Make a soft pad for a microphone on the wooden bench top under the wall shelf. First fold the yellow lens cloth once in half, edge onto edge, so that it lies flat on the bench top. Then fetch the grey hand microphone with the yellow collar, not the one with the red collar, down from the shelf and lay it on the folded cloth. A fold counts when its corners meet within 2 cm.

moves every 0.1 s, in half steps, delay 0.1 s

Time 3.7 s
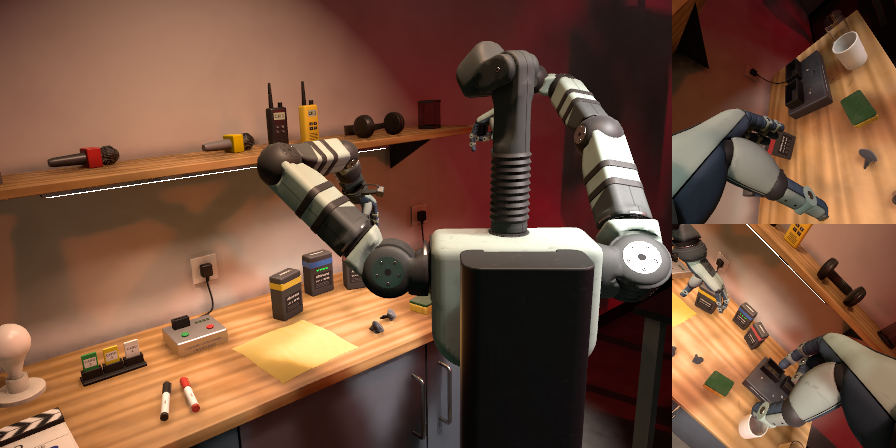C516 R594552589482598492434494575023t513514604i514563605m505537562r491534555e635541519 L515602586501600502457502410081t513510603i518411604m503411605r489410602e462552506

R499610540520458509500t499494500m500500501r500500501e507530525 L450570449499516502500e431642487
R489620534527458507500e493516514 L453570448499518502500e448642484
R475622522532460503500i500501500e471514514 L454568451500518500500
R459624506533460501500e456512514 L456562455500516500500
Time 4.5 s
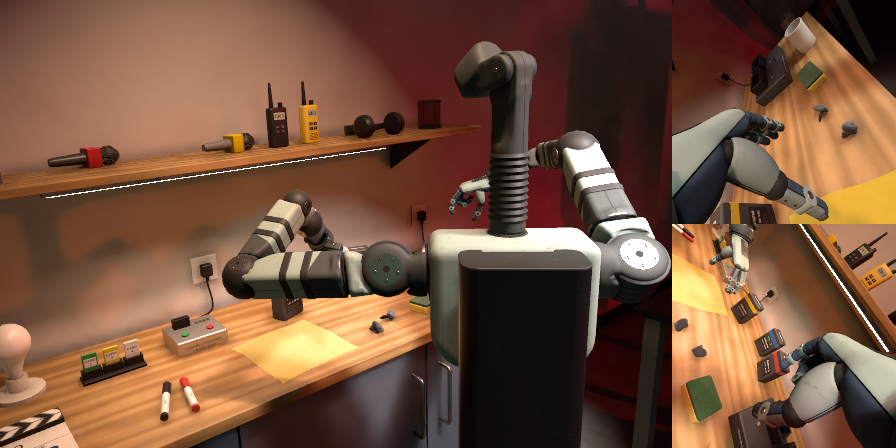C516 R582598598475595516407472525031t512509604i513570605m505537563r492534555e625546525 L496628569502600502441502420081t513510603i518411604m503411605r489410602e449598498

R431606462533462491500e468522512 L471560468500506500500e501540450
R425598453533462491500e476518510 L471560468500506500500e502528448
R424592445532464493500e482520509 L471562468500506500500e505520447
R426582439532464496500e484518509 L474562467500506500500e502510448
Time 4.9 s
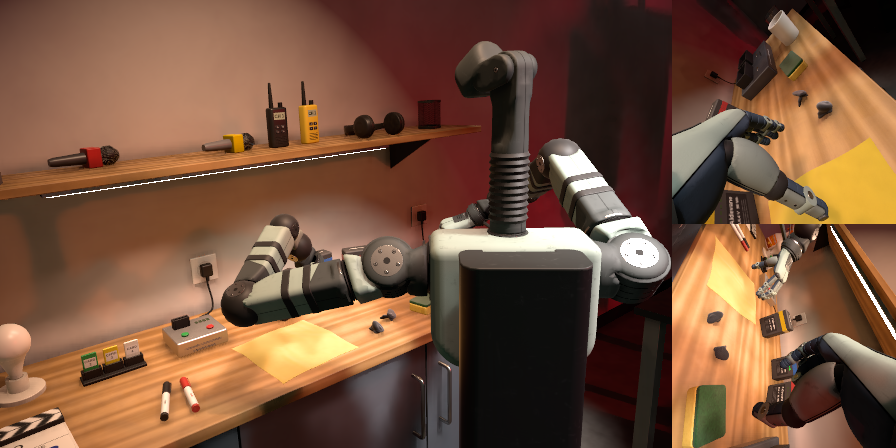C516 R568620592474591532403475492031t512509604i513570605m505537563r492534555e618550527 L490641563502600502437502422081t513510603i518411604m503411605r489410602e449607487

R432572433532462496500e484520509 L477558470500506500500e501500452
R435564426532462496500e485518507 L479548474502504501500e503496461
R435558418531464497500e485518507 L482538480502504501500e502500472
R433556414529464496500e484520509 L489520488
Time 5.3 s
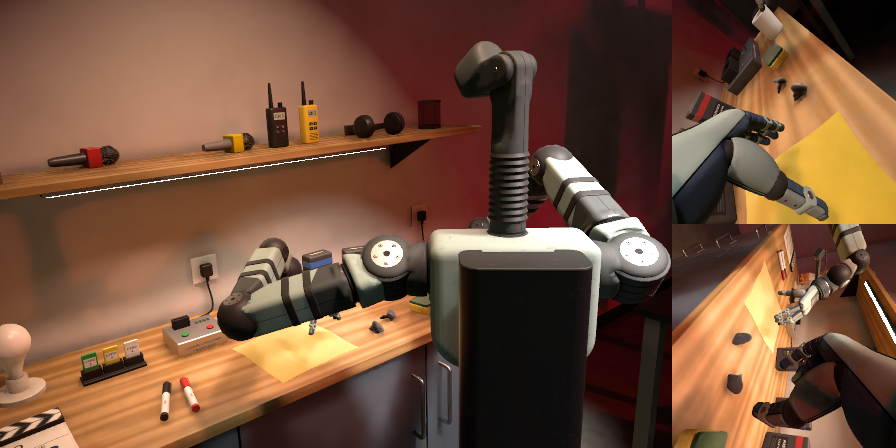C516 R552636579467584544409484462031t512509604i513570605m505537563r492534555e615553528 L485653557502600502434503425081t513510603i518411604m503411605r489410602e450608477

R436552417528466495500e485526511
R447544429524470497500e489528512
R462536447518478498500e494528513
R482520470511488498500e497518508
